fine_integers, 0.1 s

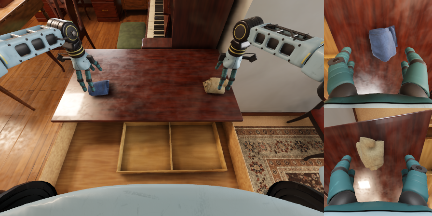R 589 -287 239, 0 0 -100, -99 12 0, 112, tips 18 -66 131, 19 66 131, -19 66 131, -19 -66 131. L 582 329 238, 0 0 -100, 100 -1 0, 112, tips 19 66 131, 19 -66 131, -19 -66 131, -19 65 131. Base. Head 0 58. Camera 127 1 706, 52 0 -85, 0 -100 0
58909,-28735,23942,-20858,23469,-31,11170,1826,-6601,13149,1857,6596,13126,-1857,6635,13106,-1857,-6572,13096,58185,32938,23765,22277,22134,-29,11170,1863,6617,13090,1857,-6588,13086,-1857,-6626,13088,-1857,6549,13109,0,0,0,-1,10127

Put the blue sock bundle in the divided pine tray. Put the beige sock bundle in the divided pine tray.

58830,-28783,23969,-20846,23465,-32,11170,1830,-6595,13153,1857,6617,13115,-1857,6592,13112,-1857,-6649,13135,58101,32897,23826,22272,22131,-9,11170,1862,6628,13075,1857,-6615,13076,-1857,-6619,13069,-1857,6582,13096,1451,18,-13,-5,10128
